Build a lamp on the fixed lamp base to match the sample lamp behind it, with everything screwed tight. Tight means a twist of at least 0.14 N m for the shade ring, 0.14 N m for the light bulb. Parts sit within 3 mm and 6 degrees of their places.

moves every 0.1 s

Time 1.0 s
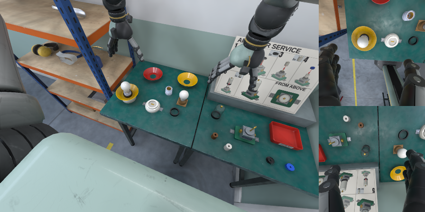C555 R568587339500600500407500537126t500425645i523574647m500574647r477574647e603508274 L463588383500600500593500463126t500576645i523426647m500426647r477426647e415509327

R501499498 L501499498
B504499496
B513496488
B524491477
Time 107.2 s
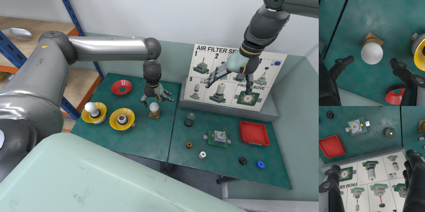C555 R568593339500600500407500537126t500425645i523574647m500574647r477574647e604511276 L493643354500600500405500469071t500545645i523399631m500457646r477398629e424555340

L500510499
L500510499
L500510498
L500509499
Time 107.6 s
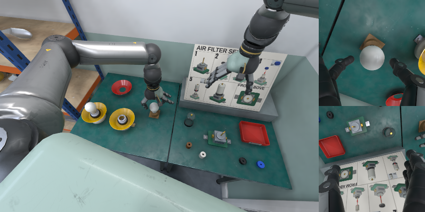C555 R568593339500600500407500537126t500425645i523574647m500574647r477574647e604511276 L493648354500600500405500469071t500545645i523399631m500457646r477398629e424558340

L501507500
L501505499
L500503499
hold
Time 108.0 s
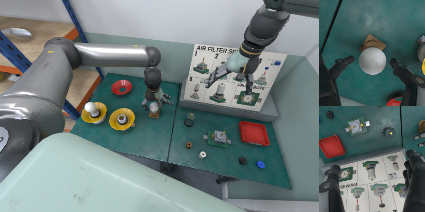C555 R568593339500600500407500537126t500425645i523574647m500574647r477574647e604511276 L493651354500600500405500469071t500545645i523399631m500457646r477398629e425559340

hold
hold
L500500499t500497500i500498498m500504500
Lt500498500e503496501
L500500498t500494500i500500499m500509500r500502501
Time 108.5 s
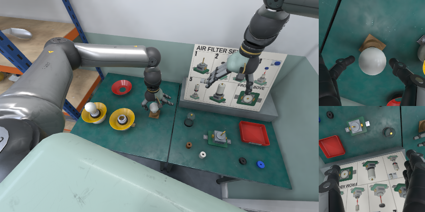C555 R568593339500600500407500537126t500425645i523574647m500574647r477574647e604512276 L493651354500600500405500469067t500544645i523400631m500459646r477398629e425559340

Lt500498500i500498498m500502500r500500499
Lt500495500i500497497m500503500r500499499
Lt500499500m500502500
Lt500494499i500497498m500509499r500501502
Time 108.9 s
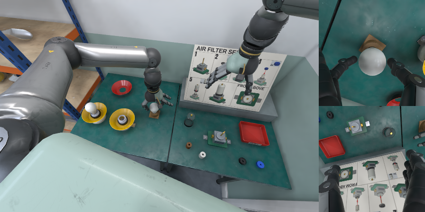C555 R568594339500600500407500537126t500425645i523574647m500574647r477574647e604512276 L493652354500600500405500469059t500540645i523402633m500463646r477397629e425559340

Lt500498500i500496496m500501500r500500501
Lt500497500m500503500
Lt500499500
Lt500495499i500501501m500509499r500502501
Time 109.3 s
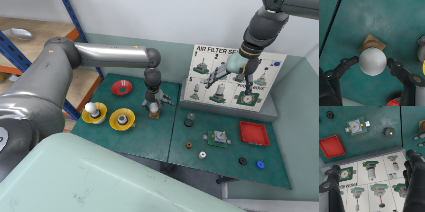C555 R568594339500600500407500537126t500425645i523574647m500574647r477574647e604512276 L493652354500600500405500469053t500538645i523398630m500467646r477398630e425559340

Lt500490498i500505504m500515497r500506505
Lt500489498i500506505m500516496r500506505
Lt500488498i500506505m500516496r500506505
Li500506505r500506505
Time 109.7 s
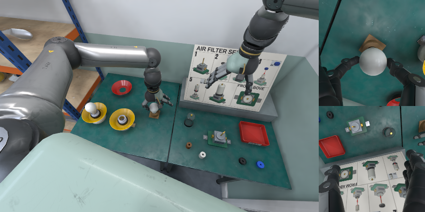C555 R568594339500600500407500537126t500425645i523574647m500574647r477574647e604512276 L493652354500600500405500469050t500537644i523404634m500469646r477404635e425559340

Li500507505r500507505
Li500507504r500507504
Li500507504r500507504
Li500507504r500507504
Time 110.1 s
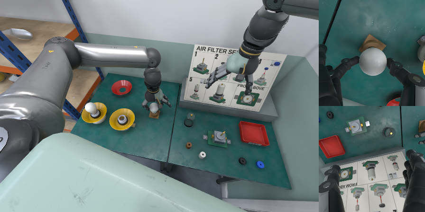C555 R568594339500600500407500537126t500425645i523574647m500574647r477574647e604512276 L493652354500600500405500469050t500536644i523412640m500469646r477413640e425559340

L500497499i500507504r500507504
L500495499i500507504r500506503e503493502
L500494499i500506503r500504502
L501493499
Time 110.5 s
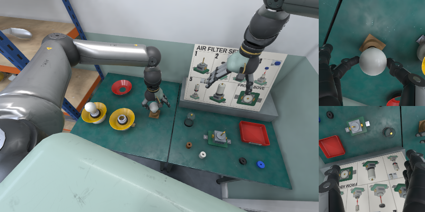C555 R568593339500600500407500537126t500425645i523574647m500574647r477574647e604511276 L493650354500600500405500469050t500536644i523420644m500469646r477420644e425556340

L500494499i500503501r500503501e503489502
L500495499
hold
hold
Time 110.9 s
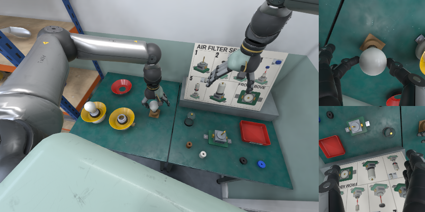C555 R568591339500600500407500537126t500425645i523574647m500574647r477574647e604511275 L493647354500600500405500469049t500536644i523423645m500469646r477423645e425552341

hold
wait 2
L500496499
L500494499e502492501
Re498501502 L500491499
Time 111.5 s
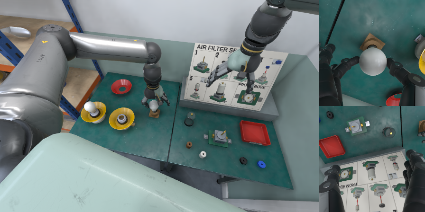C555 R568591339500600500407500537126t500425645i523574647m500574647r477574647e604510275 L493645354500600500405500469049t500536644i523423645m500469646r477423645e425549341

L500488498
L501487498e502489500
Re499503502 L499490498
L499488499500499500500
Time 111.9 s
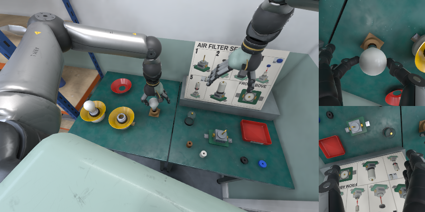C555 R568590339500600500407500537126t500425645i523574647m500574647r477574647e604510275 L493640354500600500405500469049t500536644i523423645m500469646r477423645e425544341

L498488499500497500500e500488500
L495490497500495500500
L494487497500494500500e495488498
L492488495500492500500e495485497
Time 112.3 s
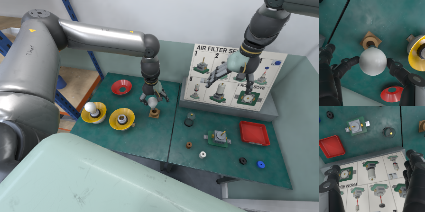C555 R568592339500600500407500537126t500425645i523574647m500574647r477574647e604511275 L491637353500600500407500462049t500536644i523423645m500469646r477423645e423541340

L492488496500491500500e495484497
L490491495500490500500e495486496
L490493495500490500500
L488495495500490500500
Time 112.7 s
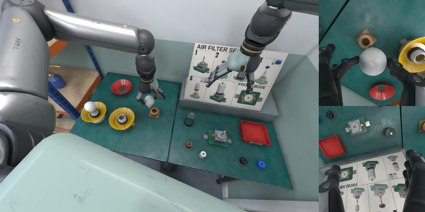C555 R568591339500600500407500537126t500425645i523574647m500574647r477574647e604511275 L487632352500600500414500449049t500536644i523423645m500469646r477423645e419534338

L486497494500489500500e490495496
L483499492499487500500e489491494
L480498492500486500500
L477498490500485500500
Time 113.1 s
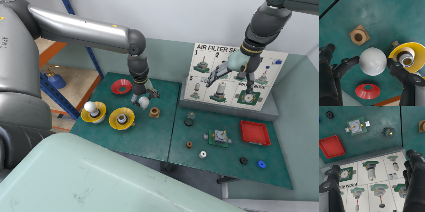C555 R568591339500600500407500537126t500425645i523574647m500574647r477574647e604511275 L479632349500600500425500434049t500536644i523423645m500469646r477423645e413532335

L475498490500484500500
L474498490500484501500
L474498490500483501500
L475498489500483500500
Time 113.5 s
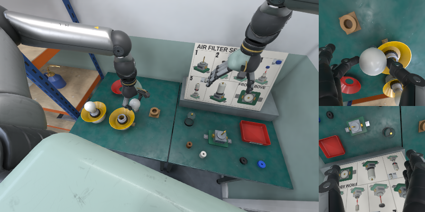C555 R568591339500600500407500537126t500425645i523574647m500574647r477574647e604511275 L468631345500600500444500417049t500536644i523423645m500469646r477423645e401534329

L476498488500484500500e478503485
L477498489500485501500
L479499491500487501500
L482499492500488500500
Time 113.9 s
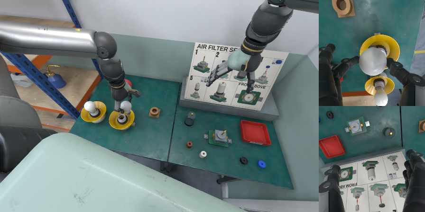C555 R568591339500600500407500537126t500425645i523574647m500574647r477574647e604510275 L457630341500600500465500406049t500536644i523423645m500469646r477423645e391536322

L485498493500489500500
L488499494500491500500
L490500494500492500500
L491501495500492501500
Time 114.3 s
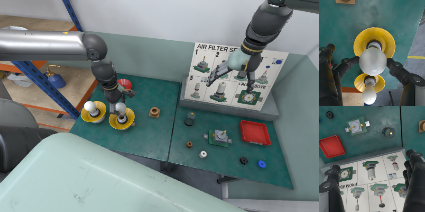C555 R568591339500600500407500537126t500425645i523574647m500574647r477574647e604510275 L452630339500600500479500402049t500536644i523423645m500469646r477423645e385538317

L492502496500493501500
L494502497500495500500
L497501497500497500500
L499500498500498500500
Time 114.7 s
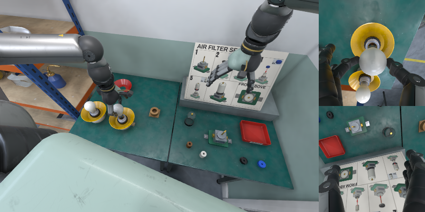C555 R568591339500600500407500537126t500425645i523574647m500574647r477574647e604510275 L449632338500600500487500401049t500536644i523423645m500469646r477423645e383539315

hold
hold
hold
L500500498
L500502498
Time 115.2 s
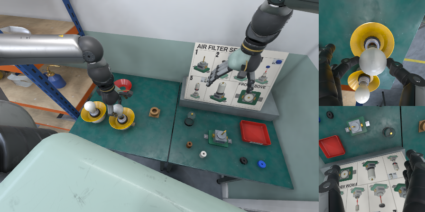C555 R568591339500600500407500537126t500425645i523574647m500574647r477574647e604510275 L448632338500600500488500401049t500536644i523423645m500469646r477423645e383540315

L500504499
L500505499
L500505499
L501504499
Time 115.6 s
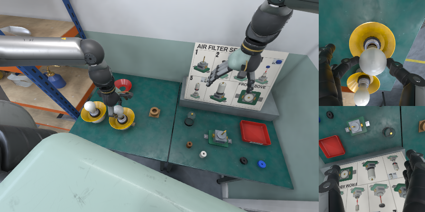C555 R568591339500600500407500537126t500425645i523574647m500574647r477574647e604510275 L448635338500600500488500401049t500536644i523423645m500469646r477423645e383540315

L501503499
L501502499
L500502499
L500503499e502497502
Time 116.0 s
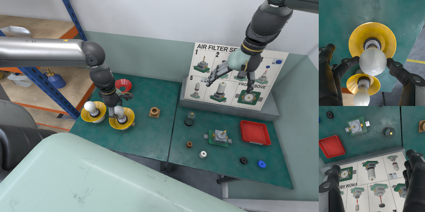C555 R568591339500600500407500537126t500425645i523574647m500574647r477574647e604510275 L448636338500600500488500401049t500536644i523423645m500469646r477423645e384541316

L500503499
L500502499
L500502499
L500502499
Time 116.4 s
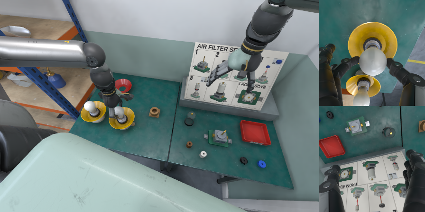C555 R568591339500600500407500537126t500425645i523574647m500574647r477574647e604510275 L448638338500600500488500401049t500536644i523423645m500469646r477423645e384540316

L501502499
hold
L500502499
hold
hold
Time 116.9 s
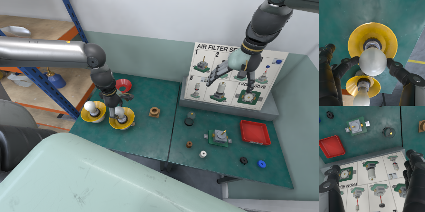C555 R568591339500600500407500537126t500425645i523574647m500574647r477574647e604510276 L448638339500600500488500401049t500536644i523423645m500469646r477423645e384540317

L500502498500507500500
L500502498500516500500
L500502498500524500500
L500502498500530500500
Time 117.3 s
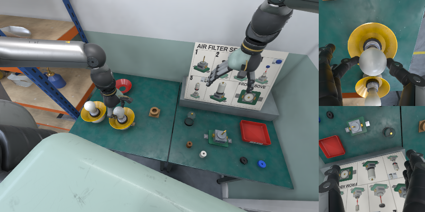C555 R568591339500600500407500537126t500425645i523574647m500574647r477574647e604510276 L449638339500600500461500408049t500536644i523423645m500469646r477423645e384540317

L500502498501534500500
L500502498501537500500e503497503
Re499501501 L500502498500538500500
L501502498500539500500e503498503
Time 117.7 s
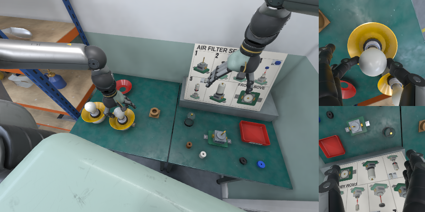C555 R568592339500600500407500537126t500425645i523574647m500574647r477574647e604510276 L449639339500600500418500442049t500536644i523423645m500469646r477423645e384541317

Re498504500 L501501498500539500500
L501500498500538500500e504496503
L500500497500538500500
L501498499501538500500
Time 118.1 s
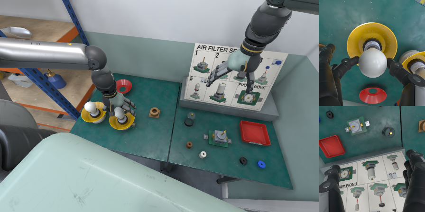C555 R568592339500600500407500537126t500425645i523574647m500574647r477574647e604511276 L449640338500600500400500497048t500536644i523423645m500470646r477423645e385541317

L501499498500538500500
L501499498500538500500
L501499498500538500500e503496502
L500499498500538500500
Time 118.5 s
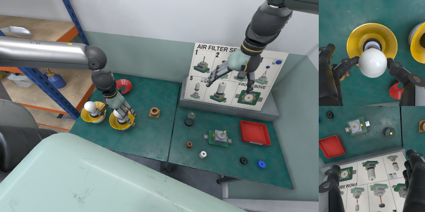C555 R568591339500600500407500537126t500425645i523574647m500574647r477574647e604510275 L449639338500600500415500552048t500536644i523423645m500470646r477423645e385539317

L500498499500538500500
L500499498500538500500
L500499498501538500500
L500499498501538500500e502497502
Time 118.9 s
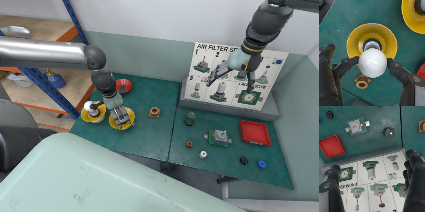C555 R568591339500600500407500537126t500425645i523574647m500574647r477574647e604511275 L449639337500600500457500591048t500536644i523423645m500470646r477423645e385540316

Re498501502 L500499499500538500500
L501499499500538500500e503497502
L500498498500538500500
L500498499500538500500
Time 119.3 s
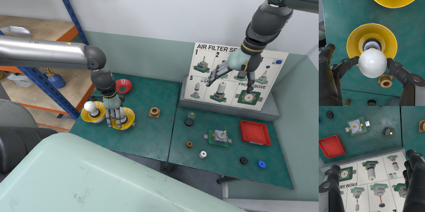C555 R568591339500600500407500537126t500425645i523574647m500574647r477574647e604510275 L449639337500600500514500599048t500535644i523423645m500470646r477423645e385539316

L500499498500538500500
L500499499500537500500
L500499499500538500500e503497502
L500498498500538500500e501501501
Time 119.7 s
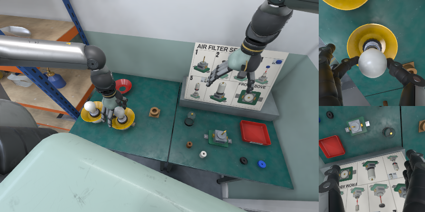C555 R568591339500600500407500537126t500425645i523574647m500574647r477574647e604510275 L448639338500600500566500575048t500535644i523423645m500470646r477423645e385539316

L500498498500538500500
L500499498500538500500
L500499499500538501500
L500498499500538501500
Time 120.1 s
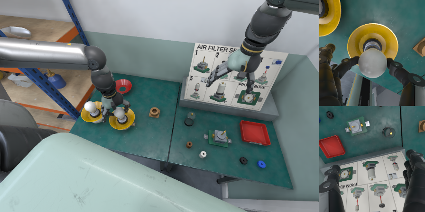C555 R568591339500600500407500537126t500425645i523574647m500574647r477574647e604511276 L448640338500600500596500526048t500535644i523423645m500470646r477423645e384540317

L500498499500538500500
L500499499500538500500
L500499499500538500500e503497502
L501499498500537500500
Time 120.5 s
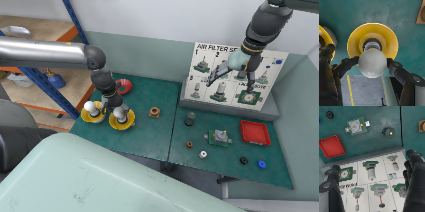C555 R568590339500600500407500537126t500425645i523574647m500574647r477574647e604510275 L448639338500600500595500469048t500535644i523423645m500470646r477423645e384539316

L501499499501535500500
L500499500501533500500
L500498499500526500500
L500498499500519500500e503496503
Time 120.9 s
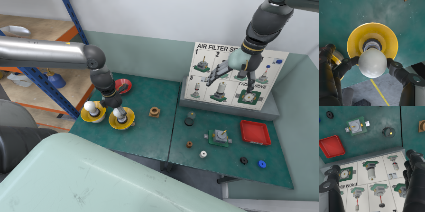C555 R568591339500600500407500537126t500425645i523574647m500574647r477574647e604510275 L448639338500600500573500431048t500535644i523423645m500470646r477423645e384540316

Re499501502 L501499499500510500500
L501499499e503498502
hold
hold
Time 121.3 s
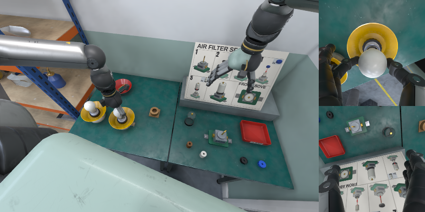C555 R568590339500600500407500537126t500425645i523574647m500574647r477574647e604510275 L448639338500600500569500427048t500535644i523423645m500470646r477423645e385538316

hold
L500499499500497500500t500488498i500499500m500519495r500499500
L501499499500495500500t500485497m500523493
L501498499501494500500t500484497m500524493
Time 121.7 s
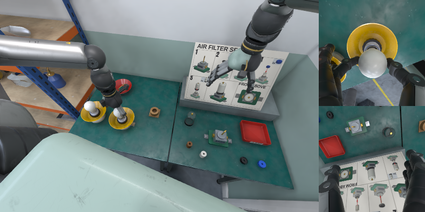C555 R568590339500600500407500537126t500425645i523574647m500574647r477574647e604510275 L448639338500600500572500431047t500535644i523422645m500470646r477422645e385539316

L500498498501494501500t500483497m500524493r500501500
L500499498500496501500i500501500
L500500499500498500500
L500501499
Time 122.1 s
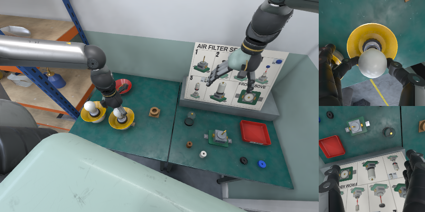C555 R568591339500600500407500537126t500425645i523574647m500574647r477574647e604510275 L448639338500600500576500435047t500535644i523423645m500470646r477423645e385539317

L500502499
L500502499
L500501499
L500502499t500486497m500522494
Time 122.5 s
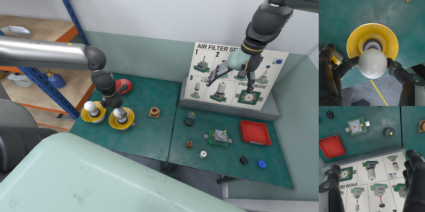C555 R568591339500600500407500537126t500425645i523574647m500574647r477574647e604510276 L448640338500600500576500435045t500534644i523423645m500471646r477423645e385539317

Lt500487498m500520495
L500501499t500489498m500516496
Lt500494499m500510497
Lt500498500m500504499
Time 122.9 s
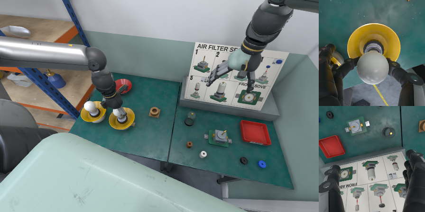C555 R568591339500600500407500537126t500425645i523574647m500574647r477574647e604510275 L448641338500600500576500435037t500531644i523423645m500476645r477423645e385539317

Lt500501500i500498499m500501500r500498499
Lt500501500i500495498m500501500r500495498
Lt500502500i500492496m500499500r500492496
Lt500498500i500490495m500501500r500490495
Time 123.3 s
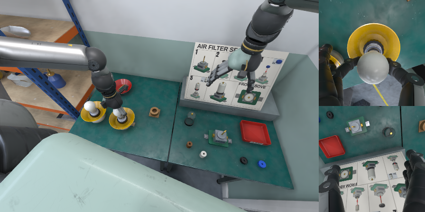C555 R568590339500600500407500537126t500425645i523574647m500574647r477574647e604510275 L448641338500600500576500435041t500533645i523417642m500474646r477417642e385539317

L501498498500501500500t500498500i500490494r500490494
Li500491494m500501500r500491494
L501498499501502501500t500499500i500492495r500492495
L501498499502502501500i500494496m500501500r500494496
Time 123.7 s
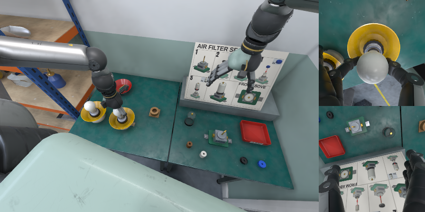C555 R568590339500600500407500537126t500425645i523574647m500574647r477574647e604510275 L448641338499600501574501433040t500532645i523405635m500474646r477405635e385539317

L501499498502502501500i500496497r500495497
L500499498502502501500i500497498r500497498
L500499498501502501500i500497498m500501500r500498498
L500499499501501501500r500498498
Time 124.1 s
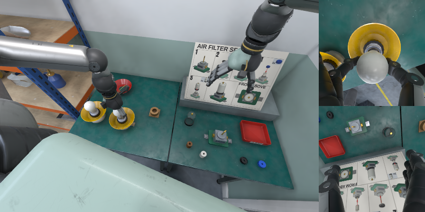C555 R568590339500600500407500537126t500425645i523574647m500574647r477574647e604510275 L448641338498600503572504431041t500532645i523401632m500473646r477402634e386539318

Li500498498r500498498
hold
Lm500501500
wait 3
L501499498
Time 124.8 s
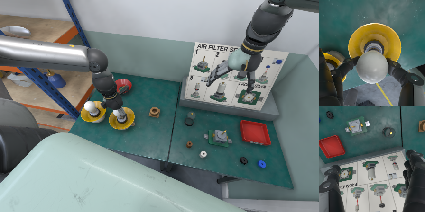C555 R568591339500600500407500537126t500425645i523574647m500574647r477574647e604510275 L448641338498600504572504431041t500532645i523402634m500473647r477403634e386539318

L501500498501500501500
hold
L501500499
L501500499r500496496
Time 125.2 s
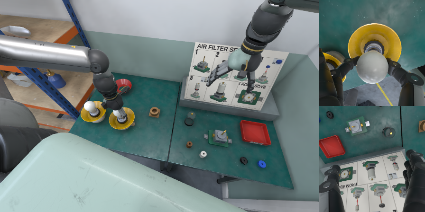C555 R568591339500600500407500537126t500425645i523574647m500574647r477574647e604510275 L448641338497600504572505431041t500532645i523402634m500473646r477403634e386539318

L500501499
L500501498
L501501498
L501500499
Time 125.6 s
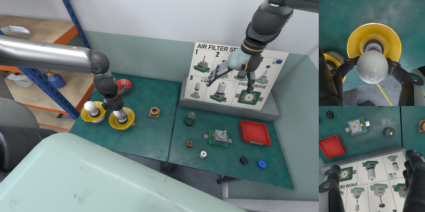C555 R568590339500600500407500537126t500425645i523574647m500574647r477574647e604510275 L448642338497600504572505431041t500532645i523402634m500473647r477403634e387539319

L500500499
hold
hold
L501499499
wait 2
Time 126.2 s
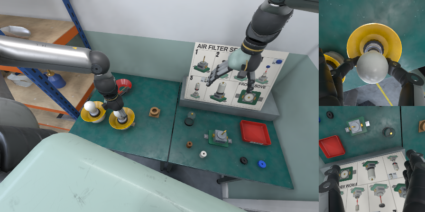C555 R568590339500600500407500537126t500425645i523574647m500574647r477574647e604510275 L448643338497600504572505431041t500532645i523402634m500473647r477403634e387539319

Li500497498r500496497
Li500499499m500501500r500499499
Lt500501500i500501500m500499500r500500501
Li500501501
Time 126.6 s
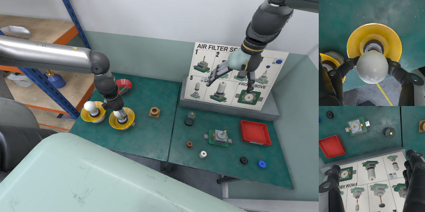C555 R568591339500600500407500537126t500425645i523574647m500574647r477574647e604510275 L448643338497600504572505431041t500532645i523403633m500473647r477404635e387539319

Lt500502500m500498500r500499500
Lt500502500
Lt500504500i500499500m500495500r500498499
Lt500507500i500498498m500492500r500497498
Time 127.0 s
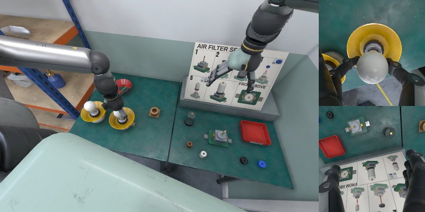C555 R568591339500600500407500537126t500425645i523574647m500574647r477574647e604510275 L448643338497600504572505431047t500535645i523402633m500470647r477403634e387539319

Lt500506500i500497497m500492500r500496496
Lt500503500i500496497m500495500r500496496
Lr500496496
Lr500496496
